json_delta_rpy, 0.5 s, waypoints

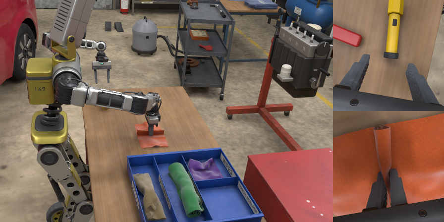R 463 -12 14, 0 0 -100, -2 100 0, 7. L 249 430 117, 1 -37 -93, -100 0 -1, 60. Base. Camera 67 -1705 1130, 24 84 -49, 97 -23 7

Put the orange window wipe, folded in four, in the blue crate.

{"right": {"position": {"x": -1.1, "y": -4.9, "z": 30.0}, "rotation": {"roll": 0.0, "pitch": -0.1, "yaw": -0.6}, "grip": 0.06}, "left": {"position": {"x": 0.6, "y": -0.5, "z": 1.1}}, "base": {"forward": -0.1, "left": 0.0, "turn_left": 0.0}}
